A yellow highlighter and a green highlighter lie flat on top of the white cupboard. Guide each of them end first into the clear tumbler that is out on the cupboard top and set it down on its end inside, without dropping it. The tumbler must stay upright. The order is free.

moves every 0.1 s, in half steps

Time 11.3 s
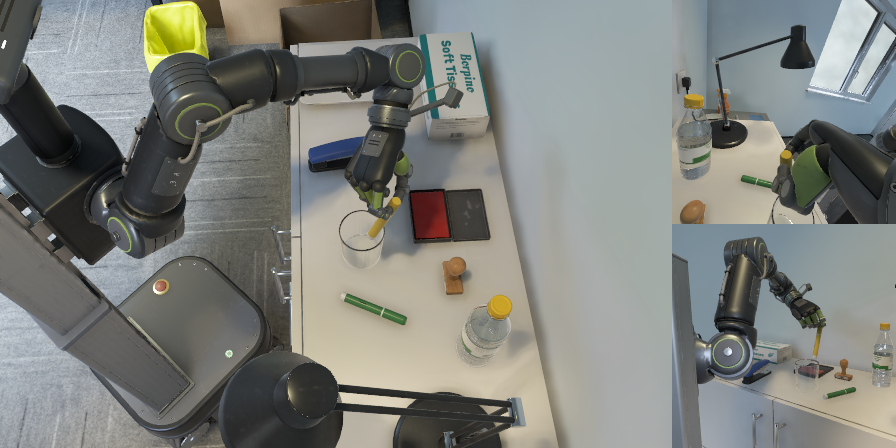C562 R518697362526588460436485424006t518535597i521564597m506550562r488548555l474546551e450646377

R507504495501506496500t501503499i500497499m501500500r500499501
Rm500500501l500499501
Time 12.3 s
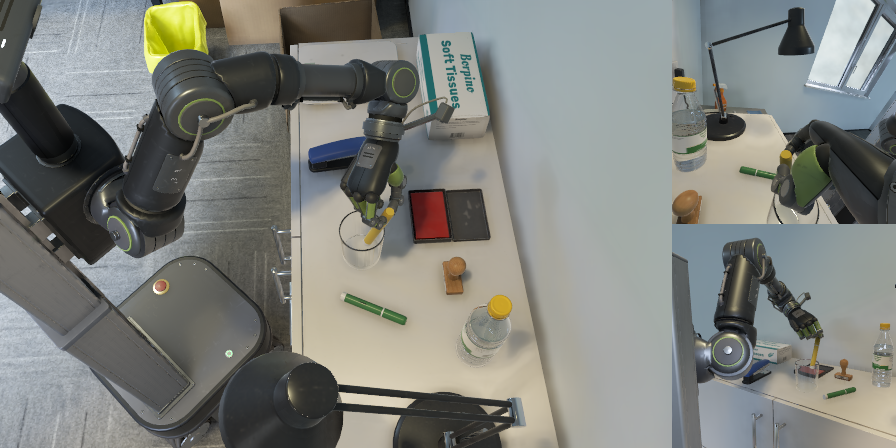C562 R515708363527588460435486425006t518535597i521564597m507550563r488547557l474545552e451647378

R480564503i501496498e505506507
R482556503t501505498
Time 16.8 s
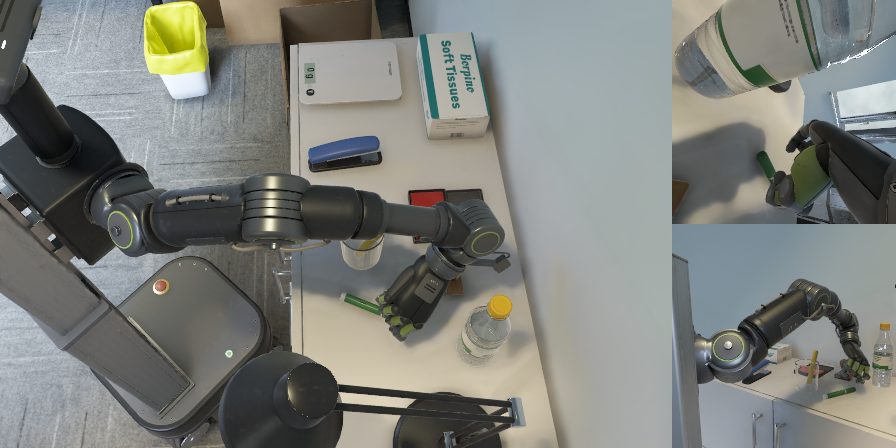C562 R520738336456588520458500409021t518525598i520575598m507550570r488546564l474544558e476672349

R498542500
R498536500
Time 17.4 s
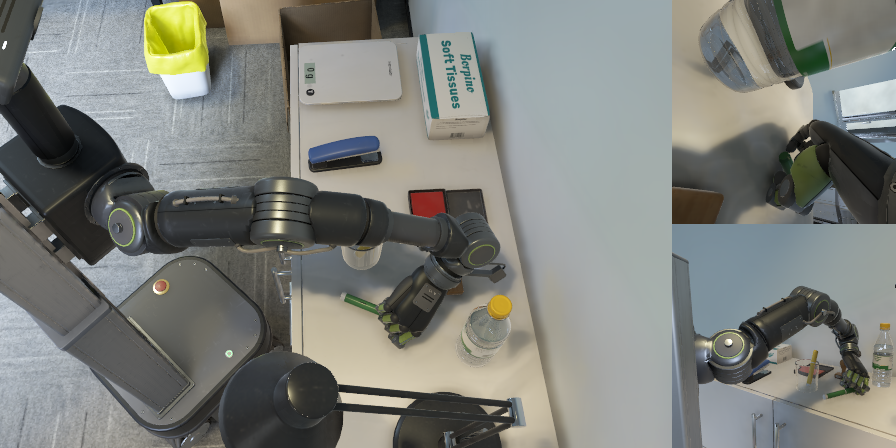C562 R520747335456588520457500409021t518526597i520575597m507550570r488546564l474544558e478676350

hold
Rt500503500i500498500
Rt500505500i500496500
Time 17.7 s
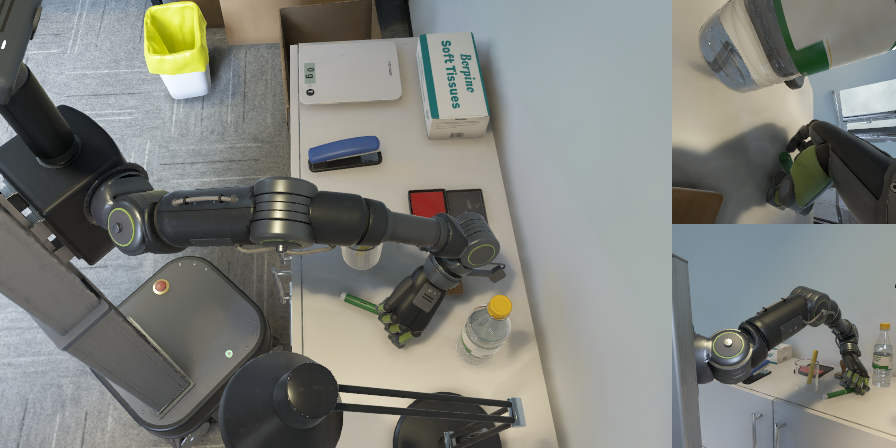C562 R520747335456588520457500410020t518526597i520575597m507550570r488546564l474544558e478676350

hold
Ri501496500
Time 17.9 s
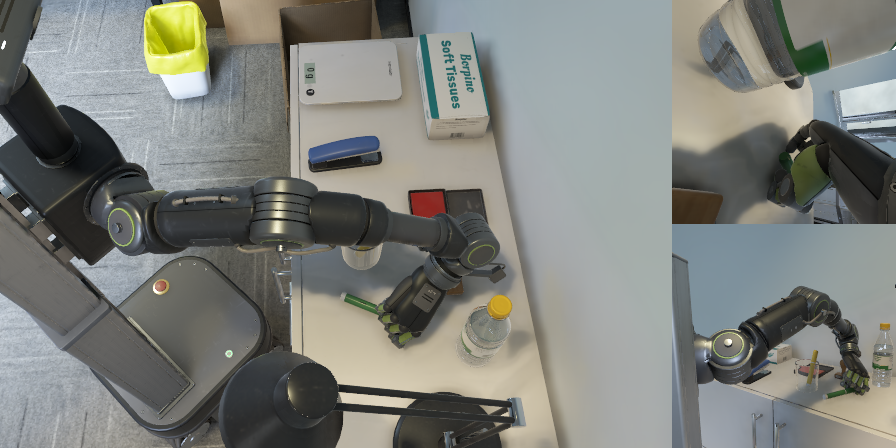C562 R520747335456588520457500410016t518529597i520573597m507550570r488546564l474544558e478676350

Ri501496500
Rt501501500i501496500
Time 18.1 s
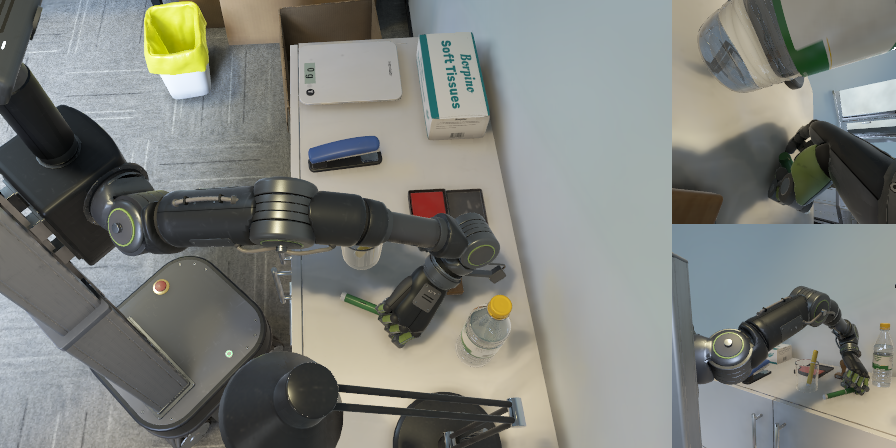C562 R520747335456588520457500410014t518530597i520571597m507550570r488546564l474544558e478676350

Rt500502500i500496500
Rt500503500i500496500
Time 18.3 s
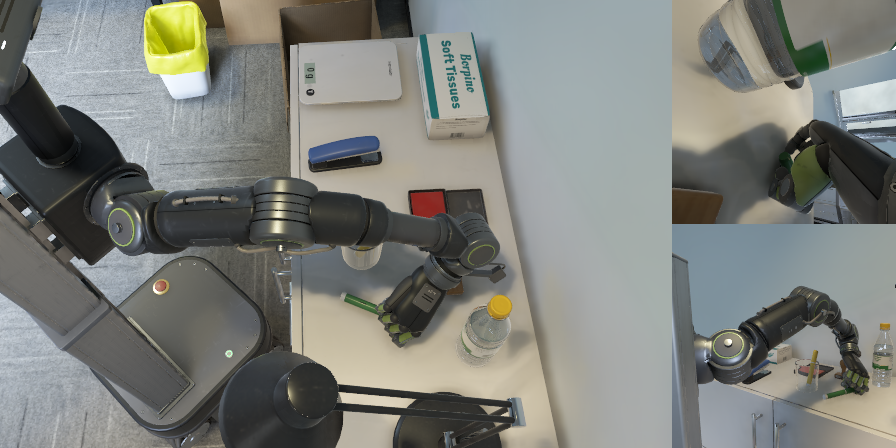C562 R520747335456588520457500410013t518531597i521570597m507550570r488546564l474544558e478676350

Ri500496500
Rt501503500i501496500
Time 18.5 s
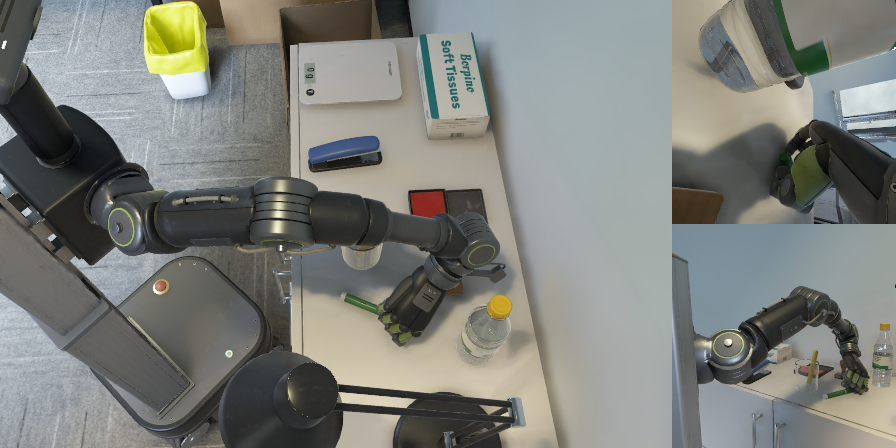C562 R520747335456588520457500410010t518532597i521568597m507550570r488546564l474544558e478676350

Rt501503500i501496499
Ri501496499
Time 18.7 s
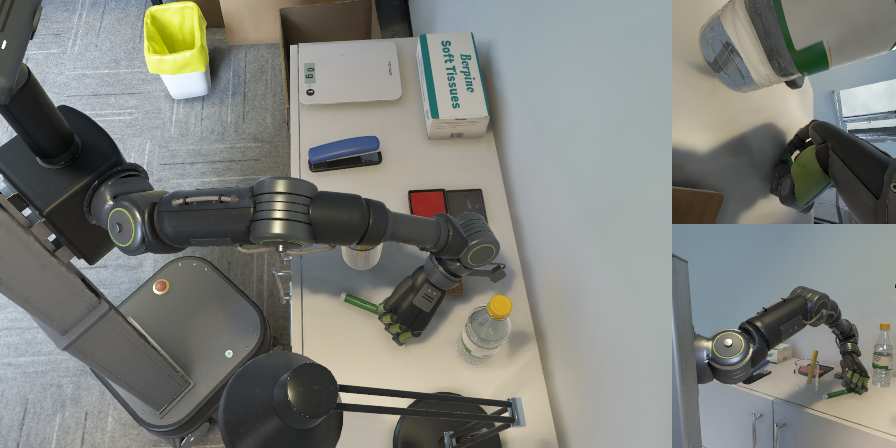C562 R520747335456588520457500410008t518534597i521565597m507550570r488546564l474544558e478676350

Rt501499500i500499500
Rt501501499i500498499m500500499r500500499l500500499
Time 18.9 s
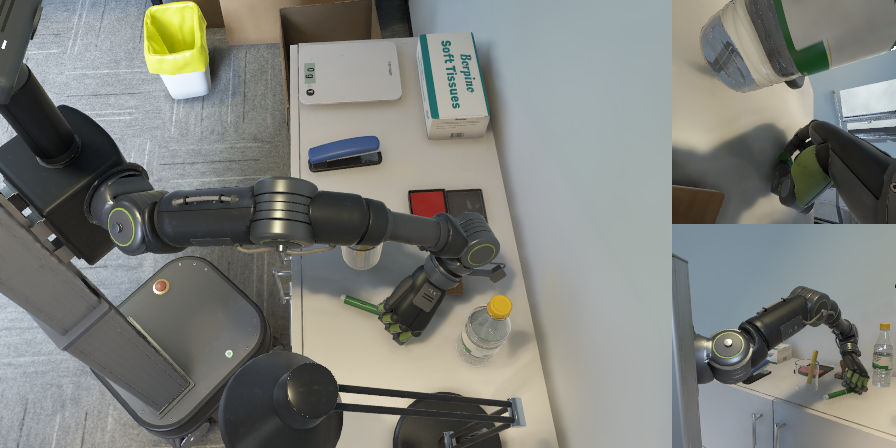C562 R520747336456588520457500409006t518535597i522564597m507550570r488546564l474544558e478676350

Rt501504497i500496498m500500497r500500498l500500498
Rt502505497i501495498l501500498
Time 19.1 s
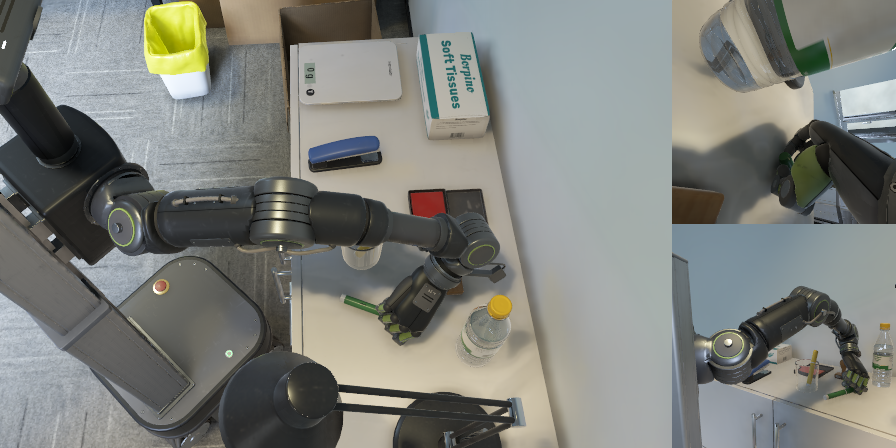C562 R520747335456588521458500409006t518534596i521564596m507550569r488546563l474544557e478676350

Rt501506498i501494498m500500497r500500498l501500498
Ri501495498m500500497r500500498l501500498
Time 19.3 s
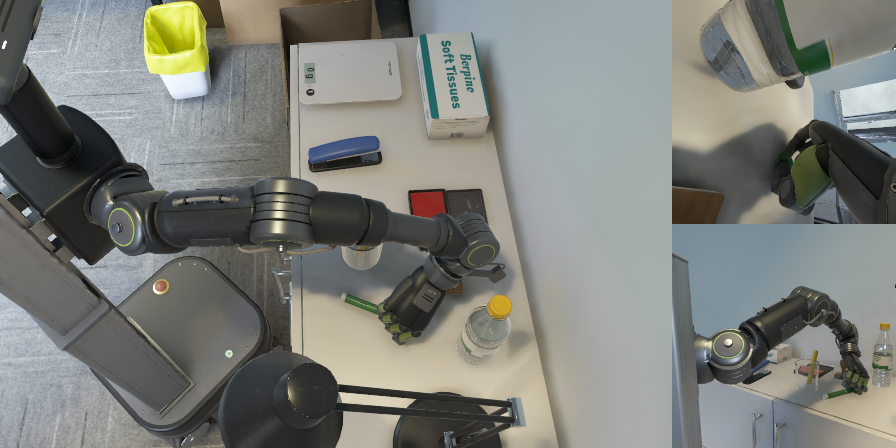C562 R520747335456588520457500409006t518535596i522563596m507550567r488547561l475544556e478676350

Rt501506498i501494498r500500498
Rm500500497r500500498l500500498
Rr500500498l500500498
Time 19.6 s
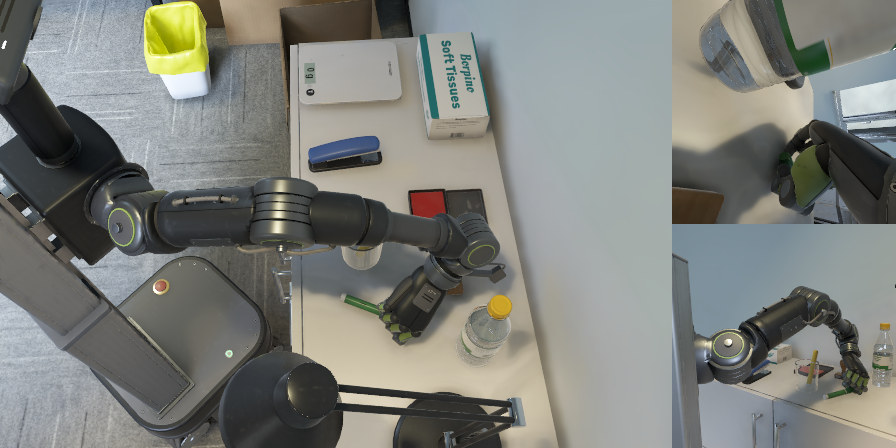C562 R520747335456588520457500410006t518535596i522563596m507550564r488547560l475544554e478676350

Rm500500498r500500498
R496492501
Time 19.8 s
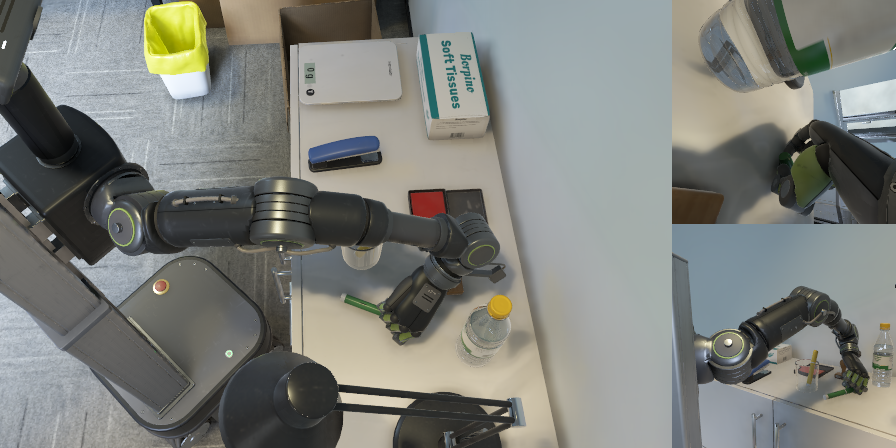C562 R520747335456588520457500410006t518535596i522563596m507550564r488547559l475544553e478676350

R494478501500500498500m500500498r500500498l500500498
R494456503492500491500t501505498i501495498r500500498
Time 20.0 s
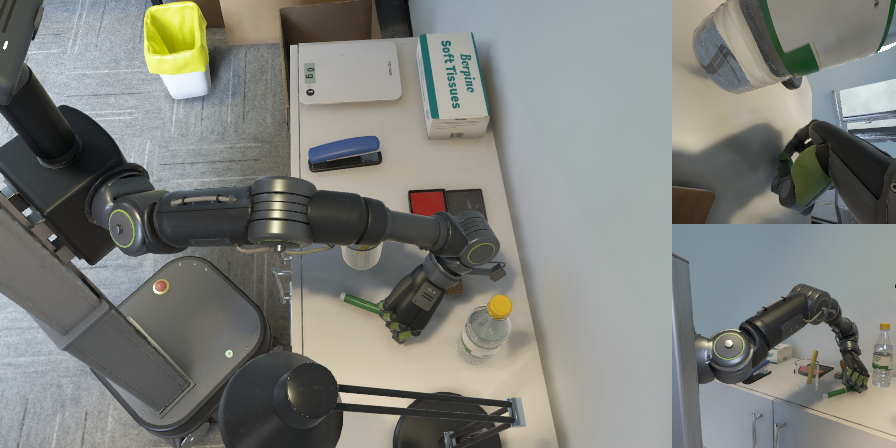C562 R520745335457588520457500410006t518535596i522563597m507550562r488547557l475544552e477674349

R491434506484502480500t500503499i500497498
R489422508479504473500t500502500i500498499r499501499l500501500
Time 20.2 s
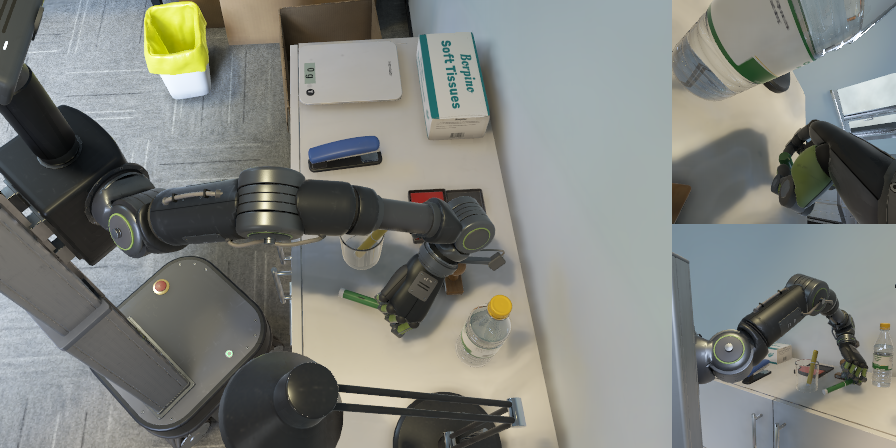C562 R520738336465593514457498410006t518535597i521563597m507550562r488547557l475544551e474668349

R488420510476504470500m500500501
R488424514476504470500t501503499i501497499e451434525
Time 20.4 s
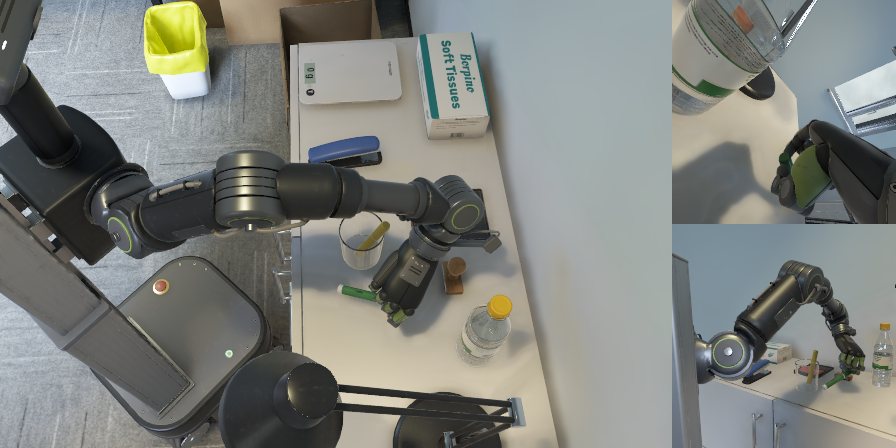C562 R519730337476597507455495411006t518534597i521564597m507550562r488547556l475545552e469660350

R487426518476504470500t501503499i500498499
R488426522475506470500m500500501r500500501l500500501
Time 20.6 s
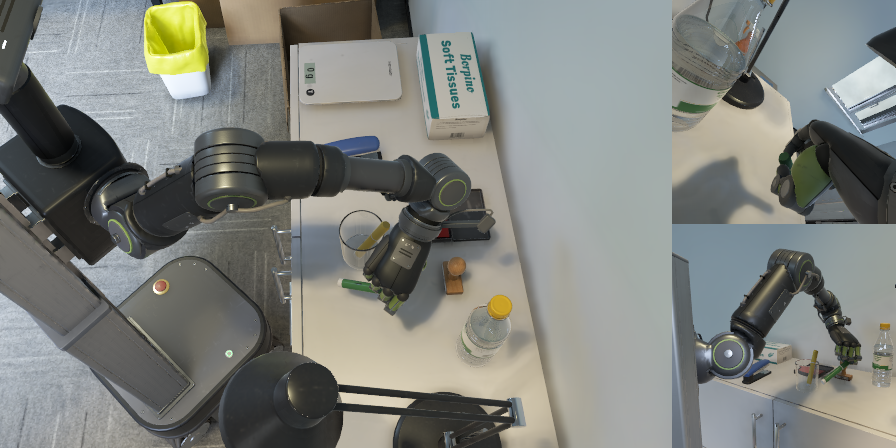C562 R518722339487599498453492412006t518534597i521564597m507550563r488547556l475545552e463654353

R486428527475506470500
R487432533477504472500
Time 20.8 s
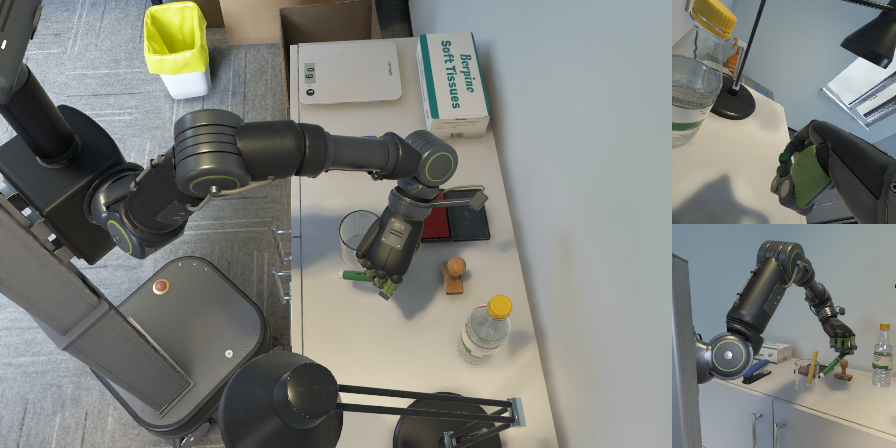C562 R517715341498599489450490414006t518534597i521564597m507550563r488547557l474545552e458649357

R488436537477504472500
R489440541475504470500
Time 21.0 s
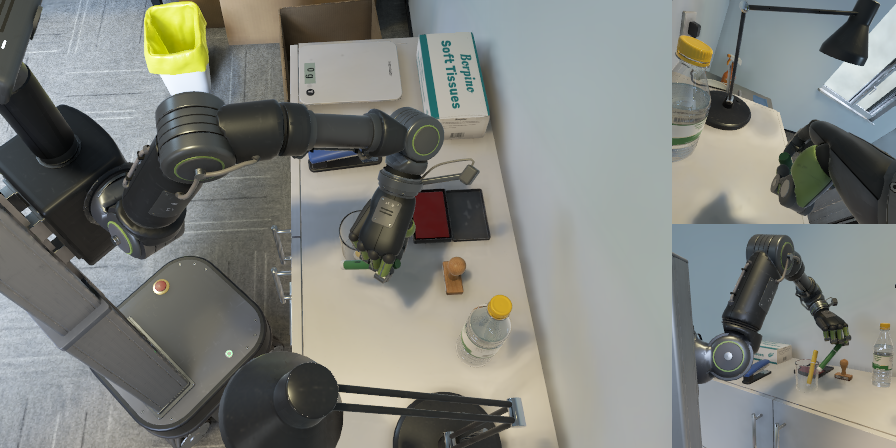C562 R516708345508598481447488416006t518534597i521564597m507550563r488547557l474545552e453646360

R489446542475504470500
R490450546476504470500
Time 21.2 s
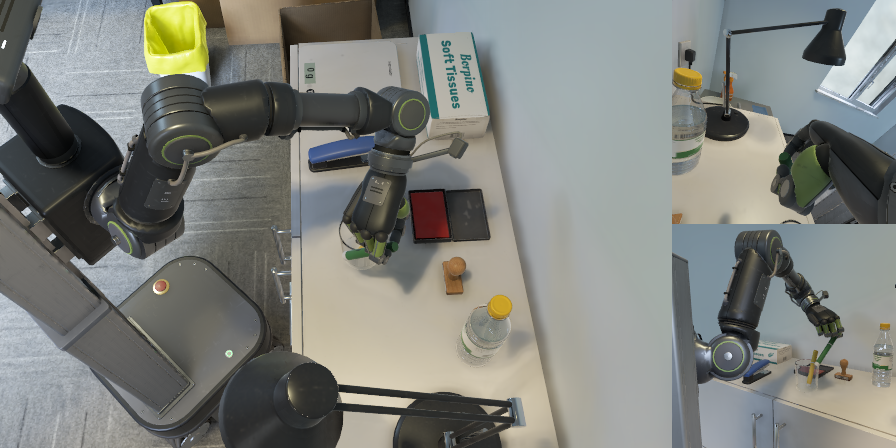C562 R516703349519594472445486418006t518534597i521564597m507550563r488547557l474545552e449644365

R490454548476504470500
R490460550476504470500e471498558
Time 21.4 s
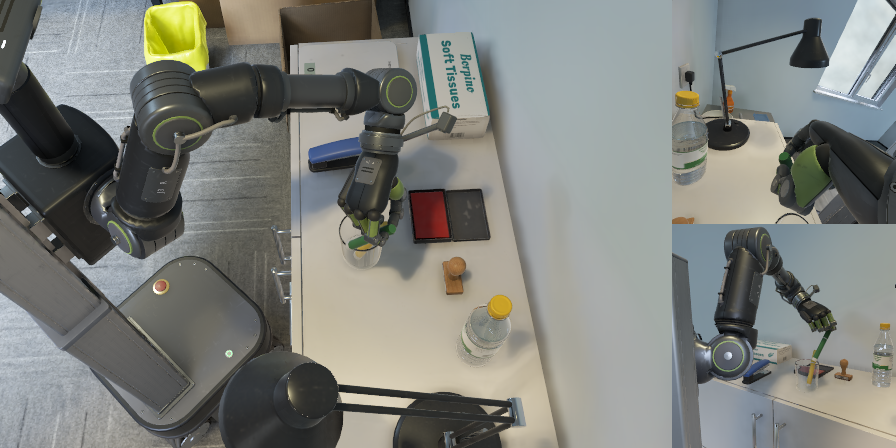C562 R515699353526590465443485419006t518534597i521564597m507550563r488547557l474545552e446642370

R493466554476504470500e474504561
R493474556476504470500
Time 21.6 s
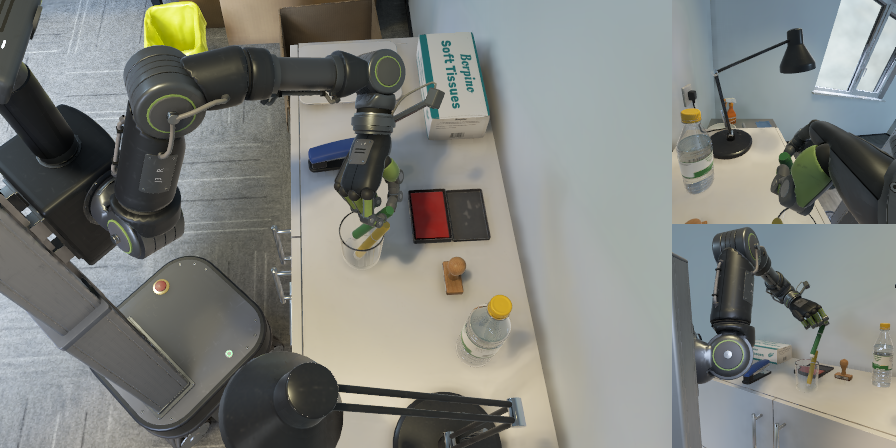C562 R515695358535583457440485421006t518534597i521564597m507550563r488547557l474545552e443643377

R495480554476504470500
R496488549477504472500
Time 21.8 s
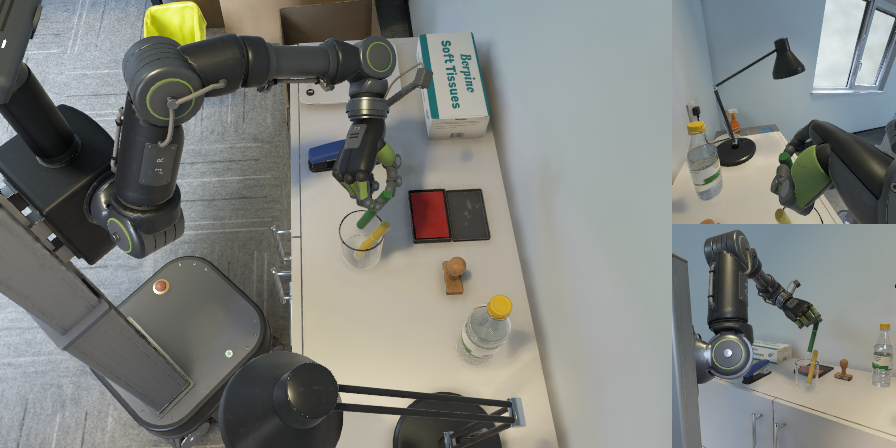C562 R515693363543575450437485424006t518534597i521564597m507550563r488547557l474545552e441644382

R498494545482504477500
R502500534487504482500
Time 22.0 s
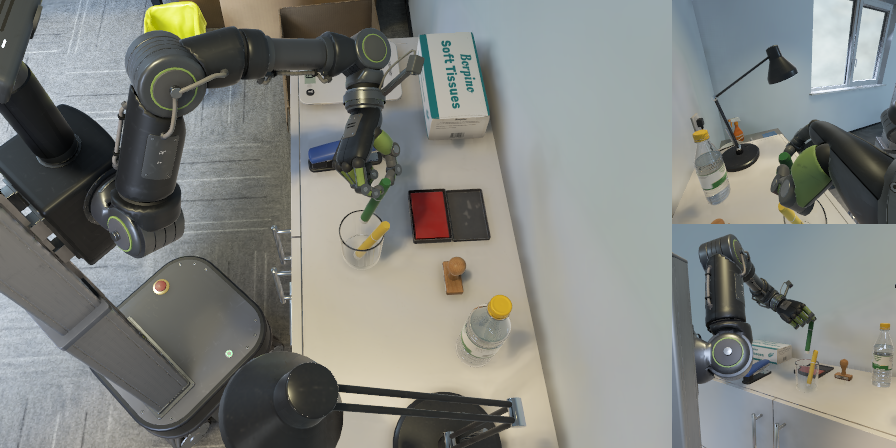C562 R515692368548567444435485426006t518534597i521564597m507550563r488547557l474545552e441646387

R506506523492502489500
R506506513
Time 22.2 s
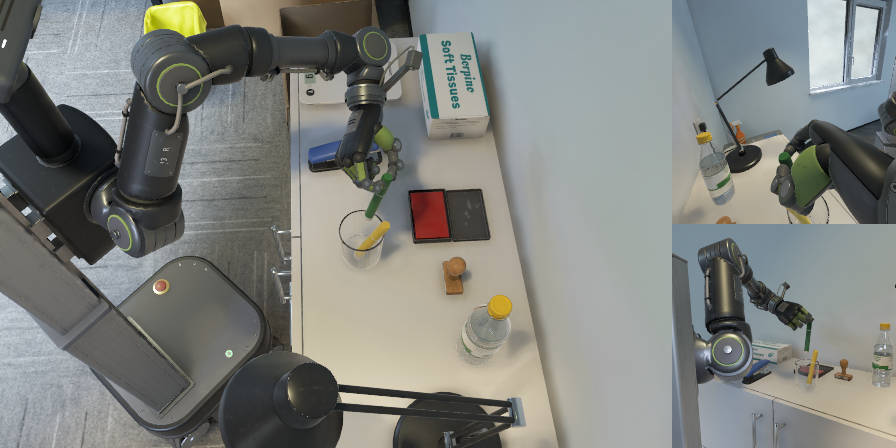C562 R516693370551563441433485427006t518534597i521564597m507550563r488547557l474545552e442648390

hold
R498498502
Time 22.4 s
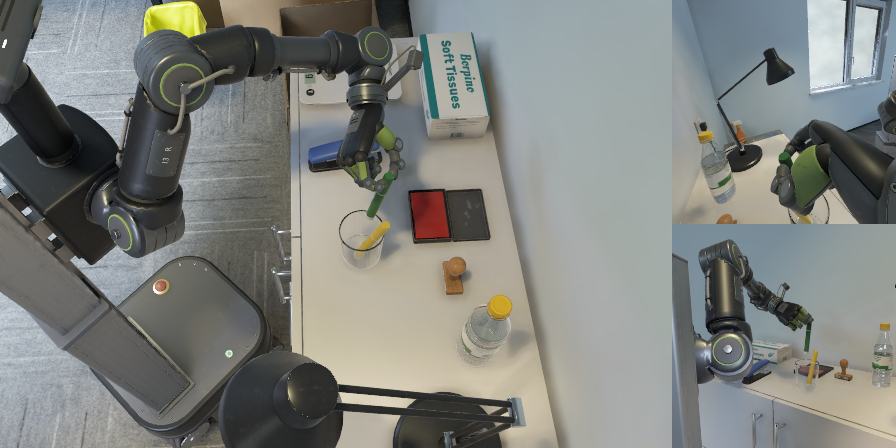C562 R517693371551563441433485427006t518534597i521564597m507550563r488547557l474545552e442648390

hold
hold
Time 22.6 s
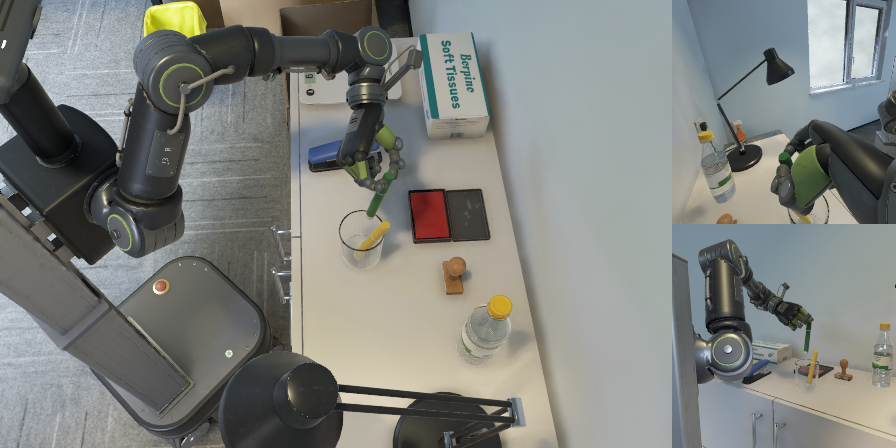C562 R517693371551563441433485427006t518534597i521564597m507550563r488547557l474545552e442648390

R494508499499500496500
R487518498499500494500
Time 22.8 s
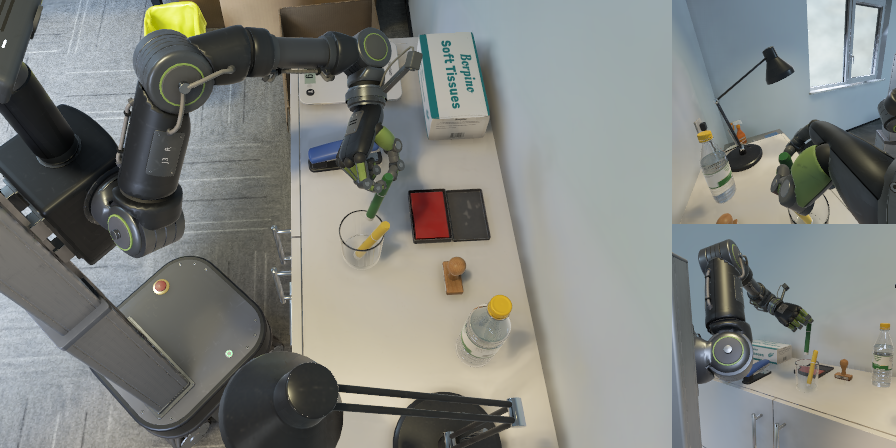C562 R516695371552562441433486427006t518534597i521564597m507550563r488547557l474545552e442648390

R480532499500500488500
R474544500502500486500
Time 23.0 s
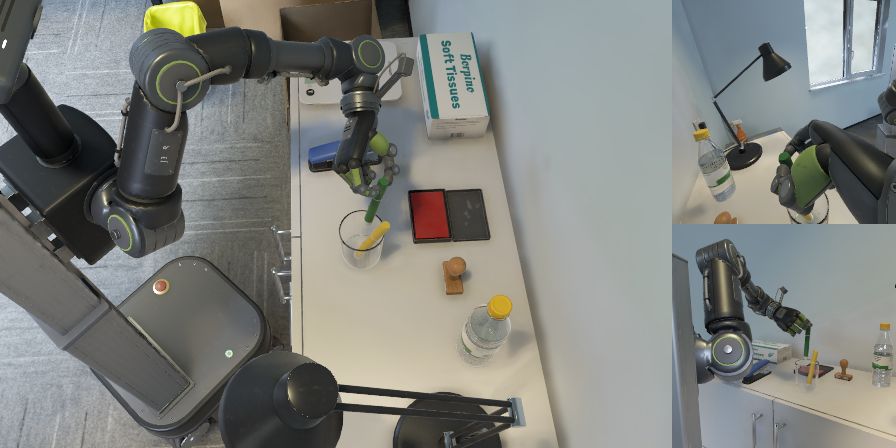C562 R514699371555559441433489427006t518534597i521564597m507550563r488547557l474545552e441648391

R478554504500500490500e504500499
R487558506t500503498i501497499
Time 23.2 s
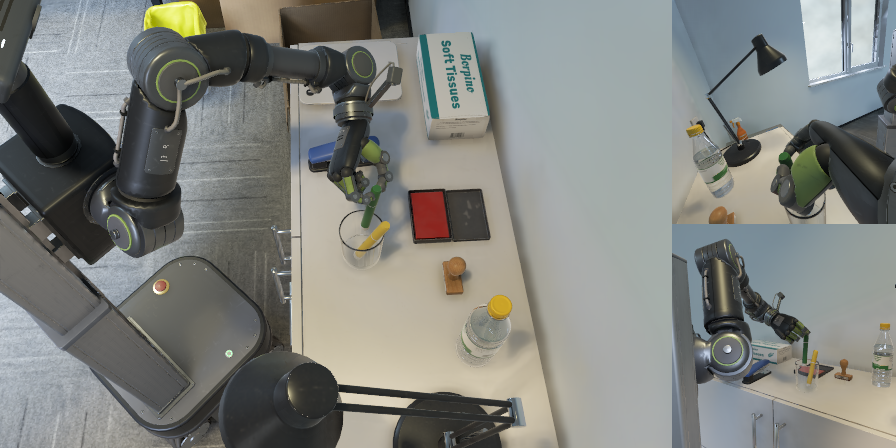C562 R512704371556558441432491427006t518534597i521564597m507550563r488547557l474545552e441648392

R493558505
R492554503502500500500
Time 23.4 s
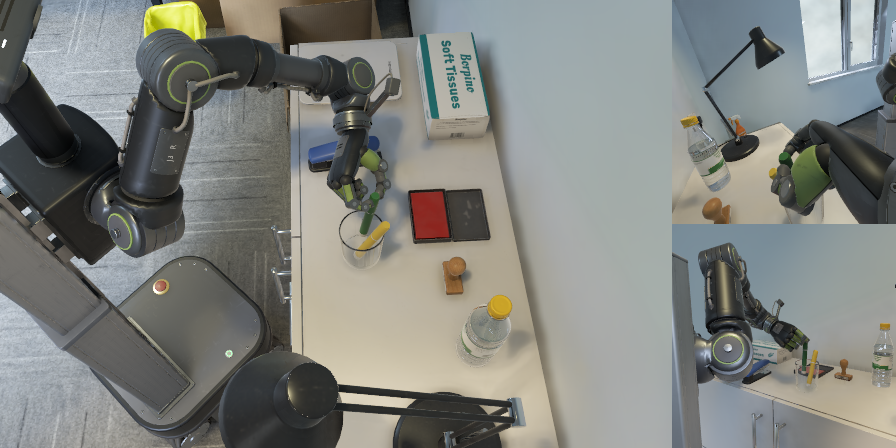C562 R512711372556558441432491427006t518534597i522564597m507550563r488547557l474545552e443650392

R492544499
R492534499
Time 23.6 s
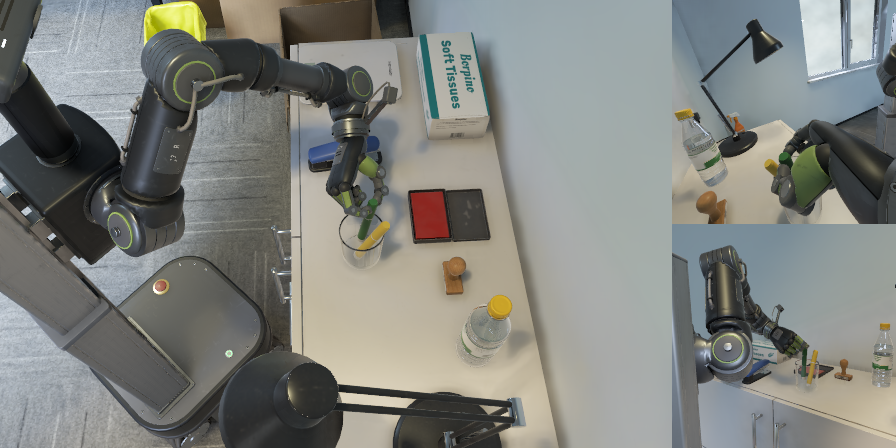C562 R511715372557558441432492427006t518534597i522563597m507550563r488547557l474545552e444651393

R494526499
R494520501
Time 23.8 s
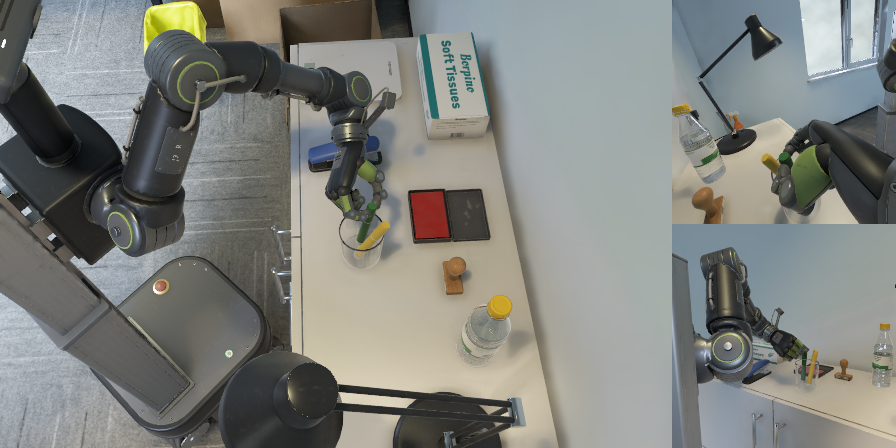C562 R511718372557558441432492427006t518534597i522563597m507550563r488547557l474545552e445652394

R494516501
R496510501
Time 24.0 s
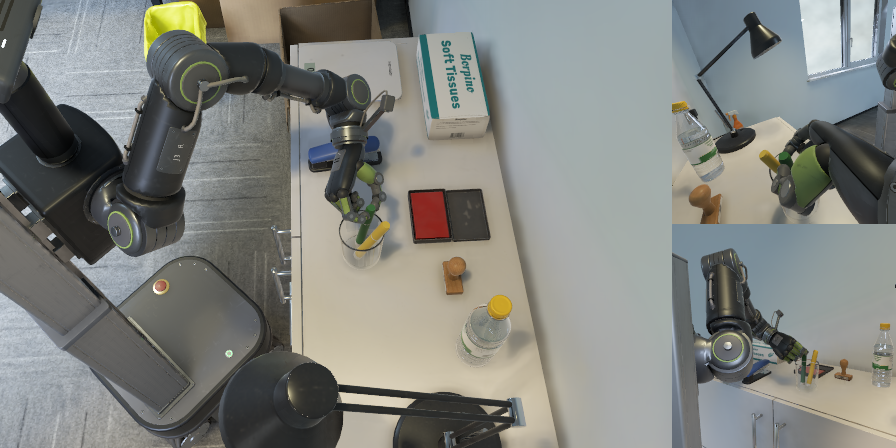C562 R511719372557558441432492427006t518535597i522563597m507550563r488547557l474545552e446652394

hold
R498504500
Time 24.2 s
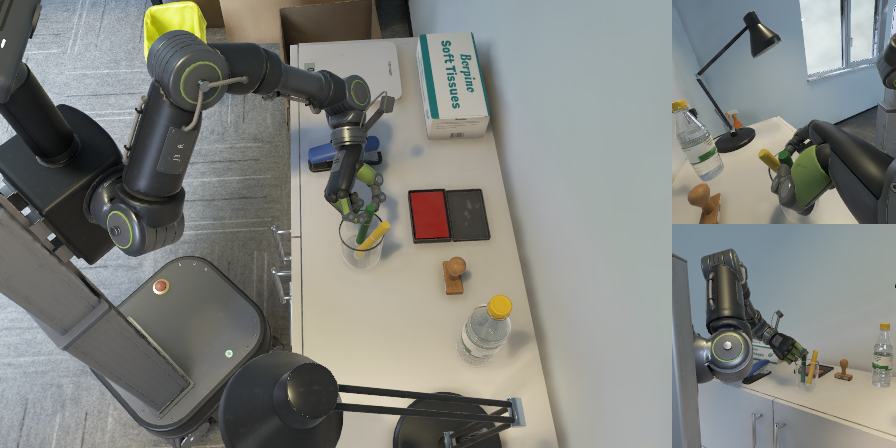C562 R511720372557558441432492427006t518535596i522563597m507550563r488547557l474545552e446652395

Rt500502500
Ri500498499
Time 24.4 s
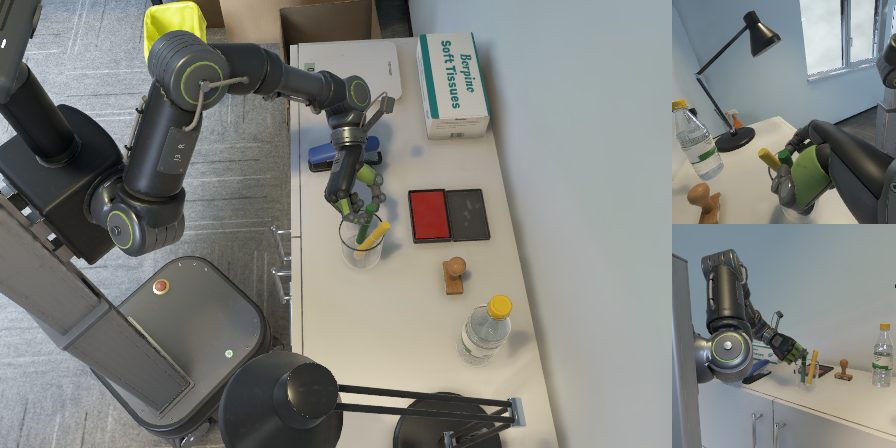C562 R511720372556558441432492427006t518535596i522563597m507550563r488547557l474545552e446653395

hold
Rt500501499i500499499
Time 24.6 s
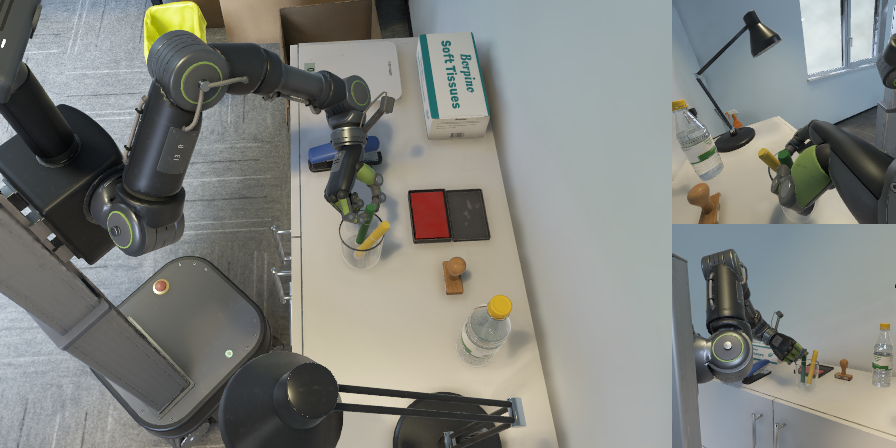C562 R511720372556558441432492427006t518534597i522563597m507550563r488547557l474545552e446652395

R498496500t500500499i501500500
Rt500499499i500501500
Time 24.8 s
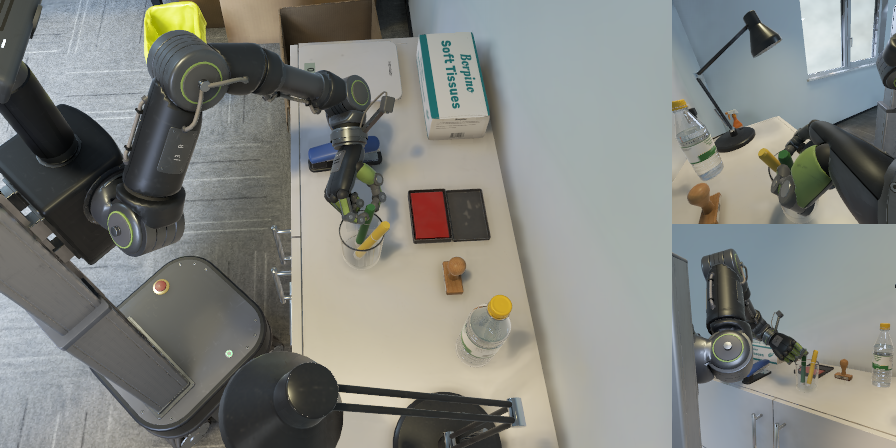C562 R511720372556558441432492427007t518534596i522564597m507550563r488547557l474545552e446652395

Rt500498500i500502501
Rt500497500i499502500
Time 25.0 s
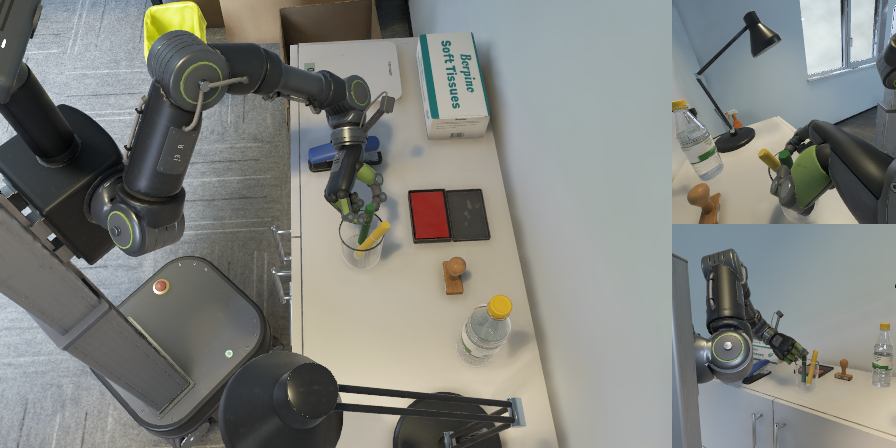C562 R511720372556558441432492427008t518533596i522565597m507550563r488547557l474545552e446652394

Rt500497501i500503500
R498490500t500492501i499509501m500500503r500500502l500500501
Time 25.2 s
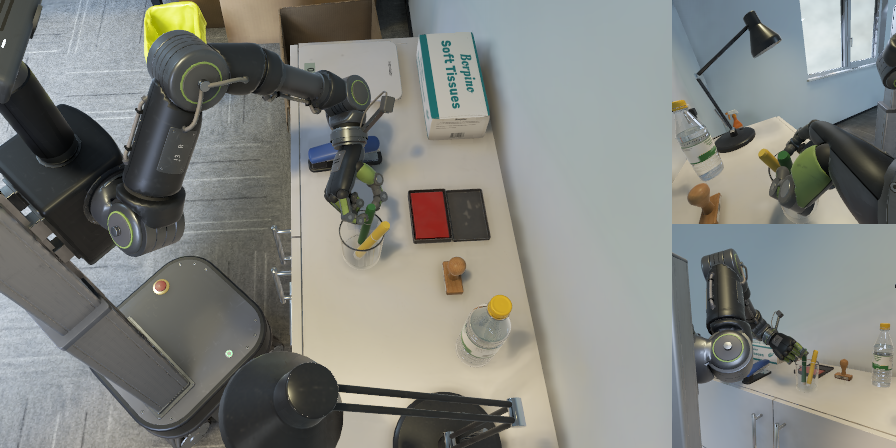C562 R511720372556558441432492427011t518531597i522567597m507550563r488547557l474545552e446652394

R498478500t500490501i498512501m500500505r500501503l500499502
R498452500t500492501r500499505l500499504
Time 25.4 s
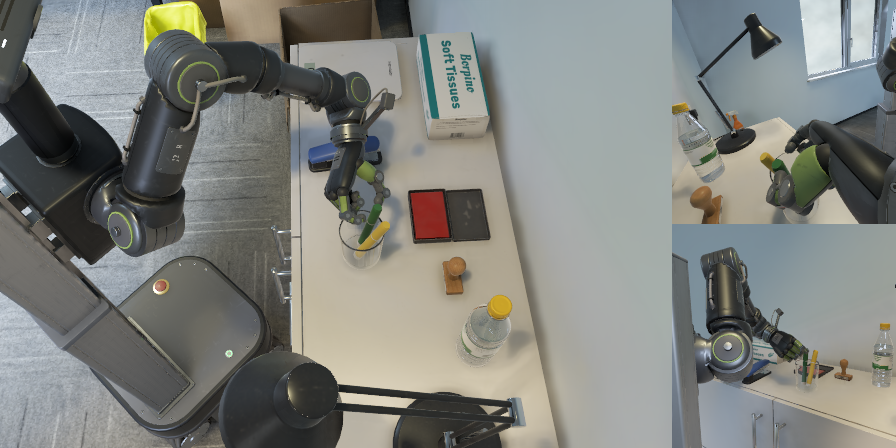C562 R511717372556558441432492427022t518524597i521575598m507550567r488548559l474544554e445652394

R498422500m500500504
R496406501t500499500m500500503l500500503
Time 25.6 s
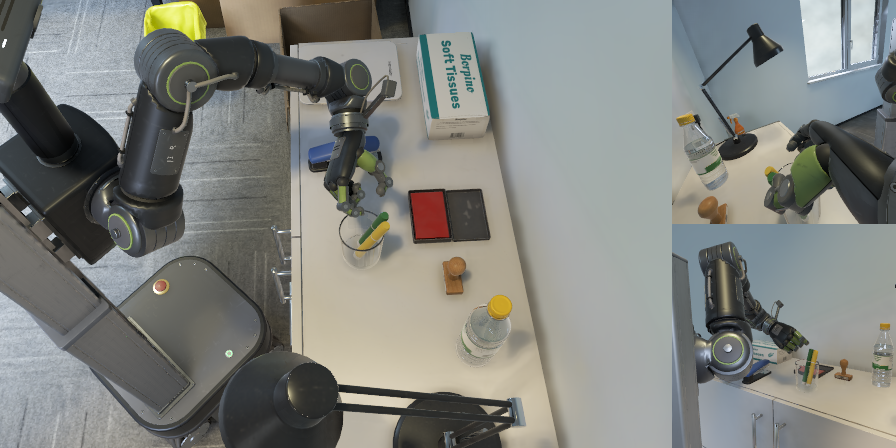C562 R511710372556558441432492427025t518522598i520577598m507550568r488547562l474544556e443649392

R496408499r500500502l500500502e467478483
R498424500
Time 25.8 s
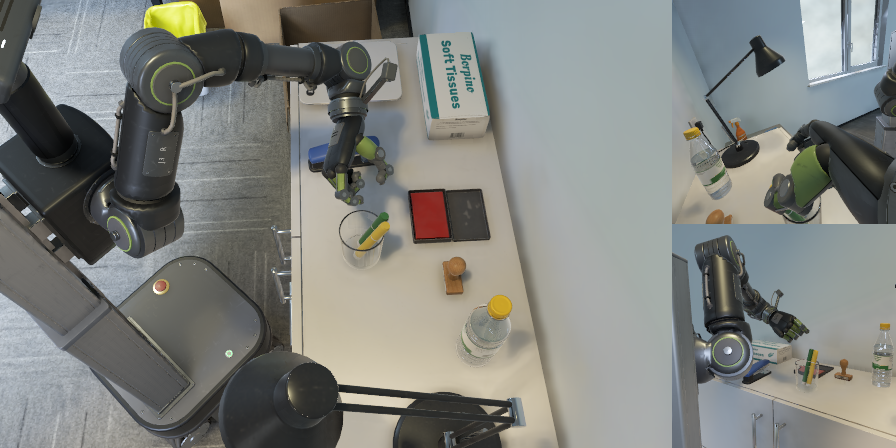C562 R510701372556558442432492427026t518522598i520578598m507550570r488546563l474544557e439646389

R498448502
R498472500
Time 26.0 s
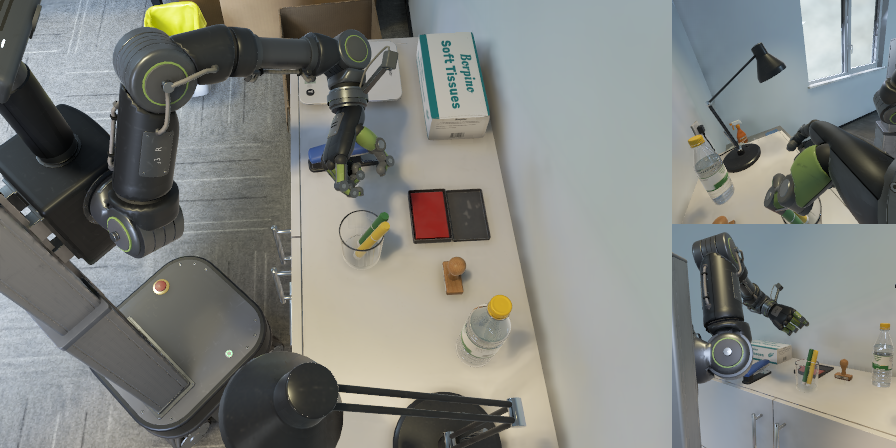C562 R510694372556558442432492427026t518522597i520578598m507550570r488547564l474544558e437645389

hold
hold
